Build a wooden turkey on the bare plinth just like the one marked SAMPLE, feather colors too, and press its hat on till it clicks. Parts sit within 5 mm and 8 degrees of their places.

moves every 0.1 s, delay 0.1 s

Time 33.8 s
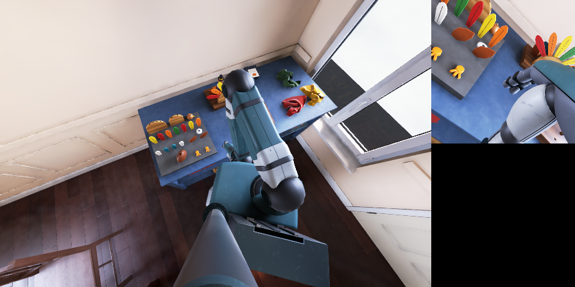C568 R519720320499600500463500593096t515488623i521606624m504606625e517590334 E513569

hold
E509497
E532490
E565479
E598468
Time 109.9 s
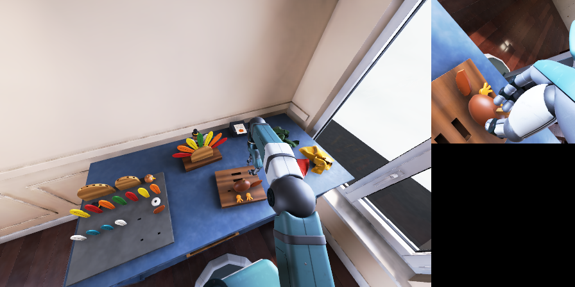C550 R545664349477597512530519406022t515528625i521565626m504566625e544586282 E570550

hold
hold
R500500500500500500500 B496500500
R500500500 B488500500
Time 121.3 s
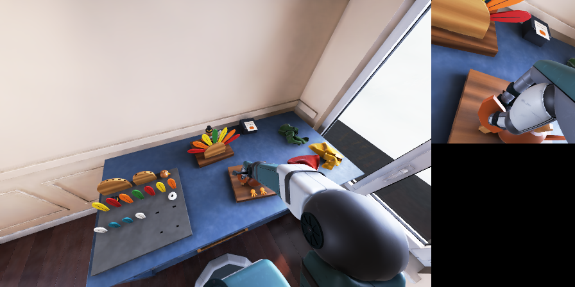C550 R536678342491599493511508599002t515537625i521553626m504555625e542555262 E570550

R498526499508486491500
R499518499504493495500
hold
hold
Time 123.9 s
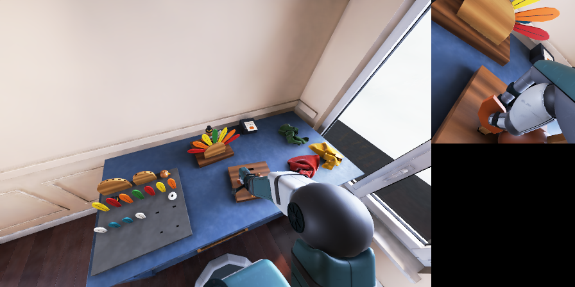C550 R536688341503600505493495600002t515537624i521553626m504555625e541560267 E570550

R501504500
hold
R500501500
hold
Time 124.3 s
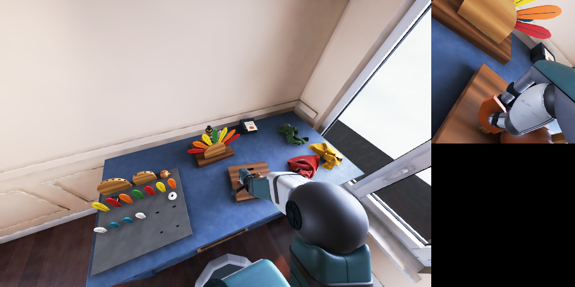C550 R536689341503600505493495600002t515537624i521553626m504555625e541561267 E570550

hold
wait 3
R501500500
hold
hold
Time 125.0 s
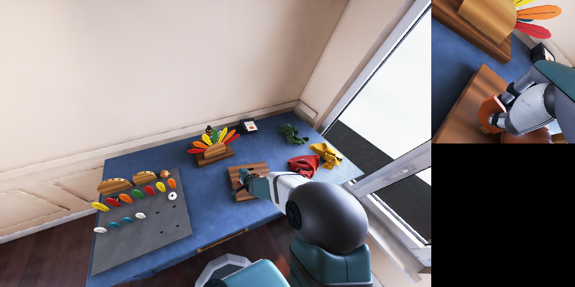C550 R536689342503600505493495600002t515537624i521553626m504555625e541561267 E570550

hold
R500503499501499500500
R500507499
R500509499
R500508499
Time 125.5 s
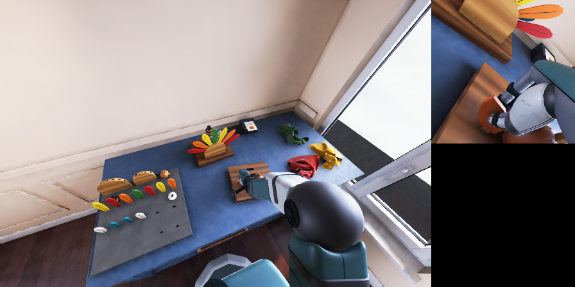C550 R536691341503600506493494600002t515537624i521553626m504555625e541562269 E570550

R500504499500500500500
R500501500
hold
hold
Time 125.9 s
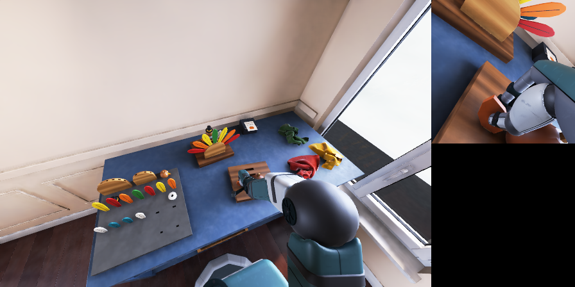C550 R536692341503600506493494600002t515537624i521553626m504555625e541563269 E570550

Rt500508498i500493498
Rt500503499i500498499m500499499
Rt500499500i500501500m500501500
Rt500497500i500504500m500504500
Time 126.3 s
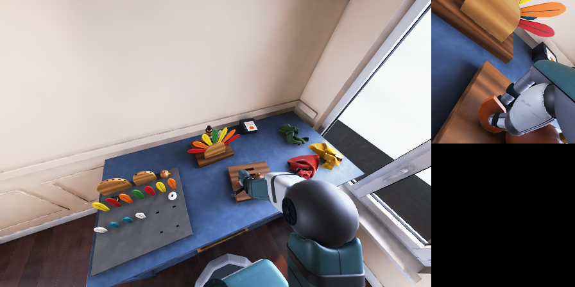C550 R536692341503600506493494600003t514535625i521552626m503555625e541563269 E570550

Rt500496500i500506500m500506500
Rt501487499i500519499m500512500
Rt501489499i500518499
Rt501494499i500513499
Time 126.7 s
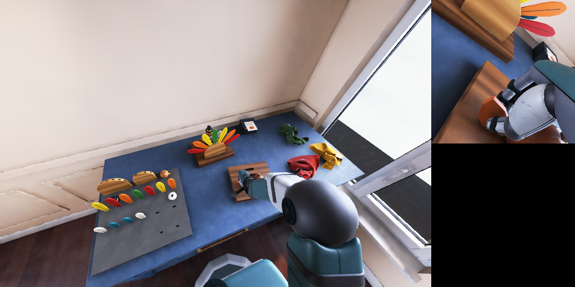C550 R536693341503600506493494600025t515525624i521566626m503566625e541563269 E570550

Ri500503500
Rt500501500m501501500
R500498500t500501501
R500491500i500499500
R500483500
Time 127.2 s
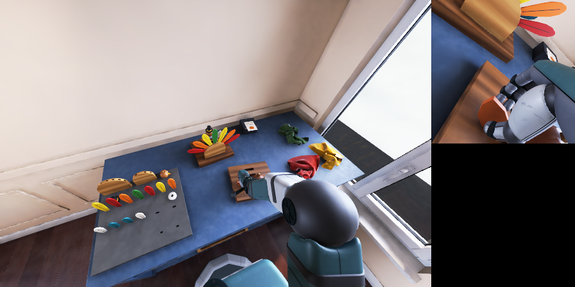C550 R536692341503600506493494600029t515525624i521569626m504568625e541562268 E570550

R499477500
R496473502500499500500
R486472509500498500500
R475472518499497501500
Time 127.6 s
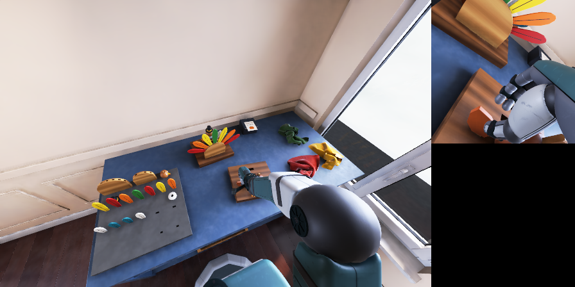C550 R533680343503600506491494599028t515525625i521569625m504568625e540556263 E570550

R469476524499496501500
R468479526499496501500
R468481525499496501500
R469482523500496501500
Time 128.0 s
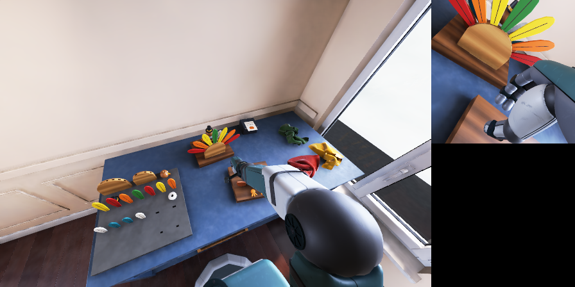C550 R522671352501600505486495599028t515525625i521568625m504568625e535556262 E570550

R480489513
R493496504
hold
R499500500
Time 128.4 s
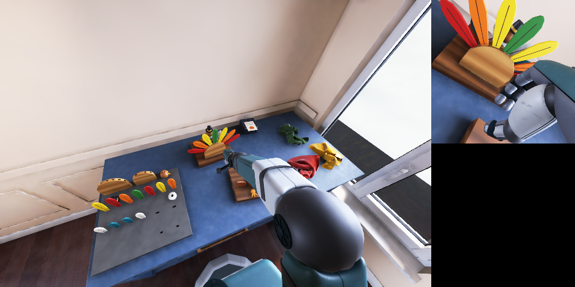C550 R515668357501600505483495598028t515525625i521568625m504568625e533557263 E570550

hold
B494500500
B483500501
B471500501
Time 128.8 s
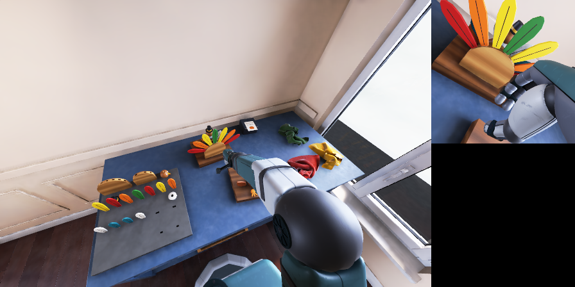C550 R514668357500600505483495598028t515525625i521568625m504568625e531557262 E570550

B460500501
B451500501
B443500502
B438500502
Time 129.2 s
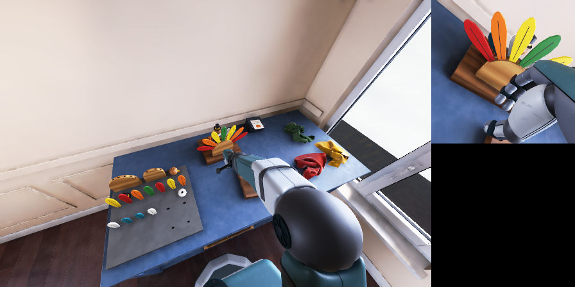C550 R515668357500600505483495598028t515525625i521568625m504568625e530557262 E570550

B435500502
B434500503
B436500503
B440500502
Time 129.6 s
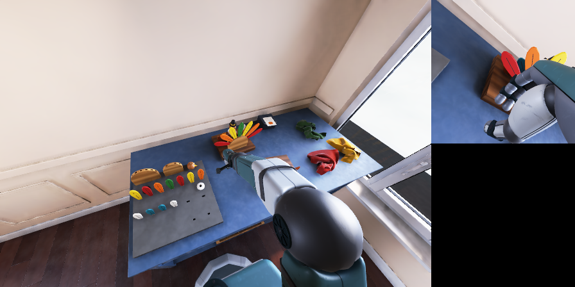C550 R515668357500600505483495598028t515525625i521568625m504568625e530557262 E570550

B447500502
B455500502
B465500501
B476500500
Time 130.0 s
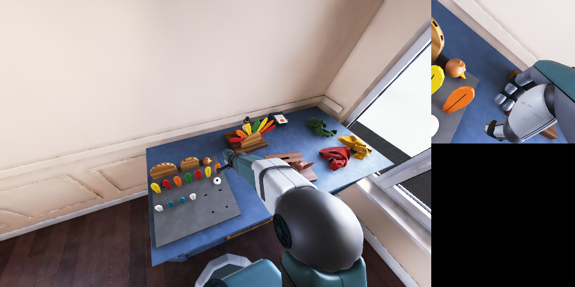C550 R515668357501600505483495598028t515525625i521568625m504568625e532557262 E570550

B488500500
hold
R501500500
hold
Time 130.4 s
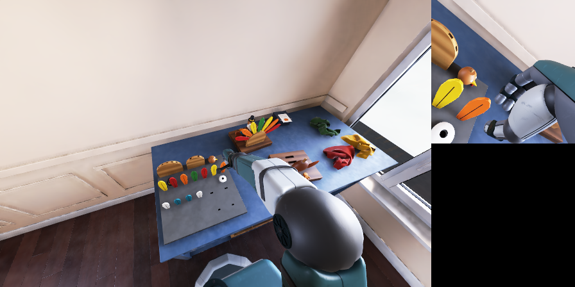C550 R515668357500600505483495598028t515525625i521568625m504568625e533557263 E570550

hold
hold
hold
R481498508500497501500
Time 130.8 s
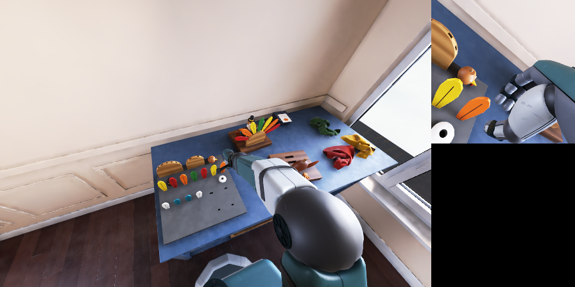C550 R515668357500600505483495598028t515525625i521568625m504568625e533557263 E570550

R461496517499495501500
R452496521499494501500
R451496521499495502500
R450495520499495502500
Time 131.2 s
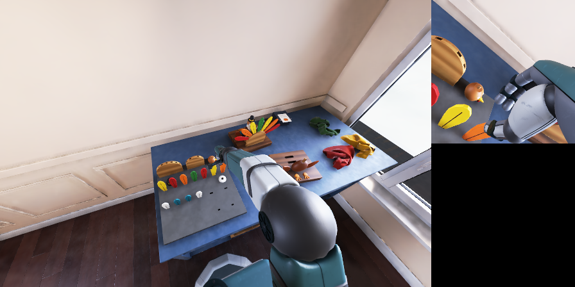C550 R499666364499600503476496597028t515525625i521568625m504568625e526563267 E570550

R450494520499495502500
R449494520499496502500
R449496519499496502500
R457504516500496502500
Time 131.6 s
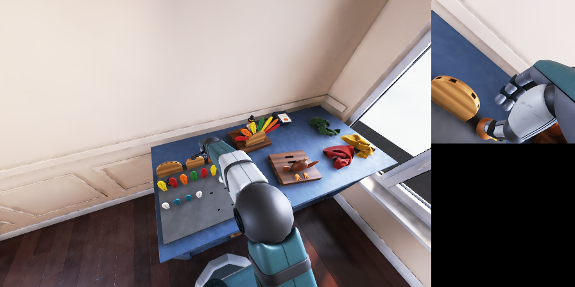C550 R478664373497600501470498595028t515525625i521568625m504568625e517574272 E570550

R467512511
R482509506500499501500
R494503501
hold
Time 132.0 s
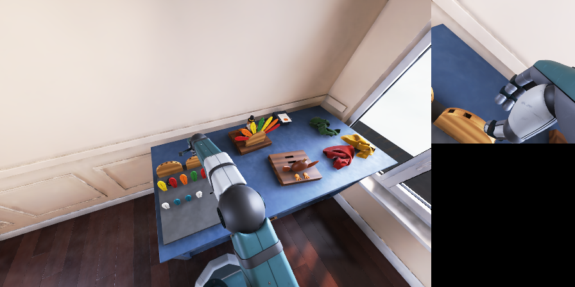C550 R466667377496600500467499594028t515525625i521568625m504568625e513583275 E570550

hold
R500516497
R501532494
R501535494
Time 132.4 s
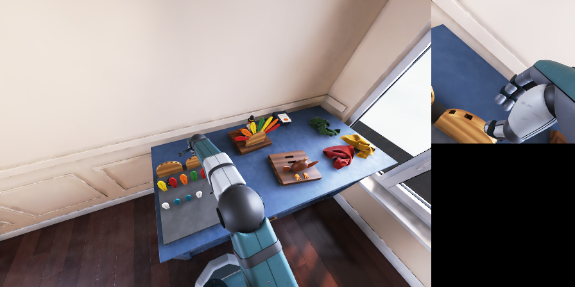C550 R466672376495600500467499594028t515525625i521568625m504568625e512585276 E570550

R501529497
R501517498
hold
hold
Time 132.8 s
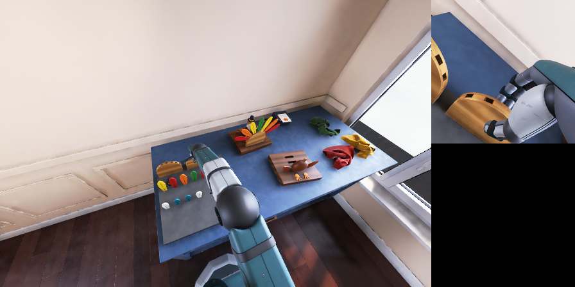C550 R467682375495600500467498594028t515525625i521568625m504568625e512588277 E570550

hold
R500499503501500500500
R500498505
R500498504
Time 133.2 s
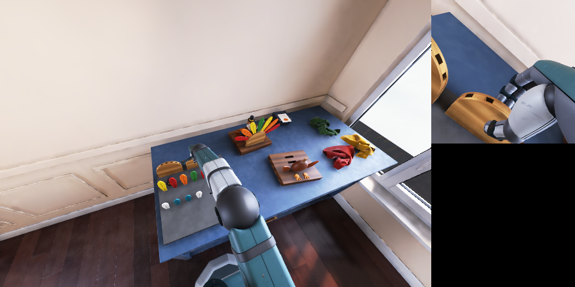C550 R467682376495600501467498594028t515525625i521568625m504568625e512589277 E570550

hold
hold
hold
Rt500506500i500495500m500495500
hold
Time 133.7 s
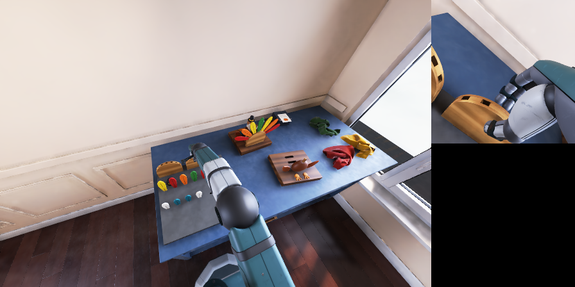C550 R467681377495600501467497594026t516526625i521568626m504568625e512589277 E570550

Rt500506500i500494500
Rt500505500i500494500m500495500
Rt499505500i500494500m500495500
Rt499505500i500494500m500495500
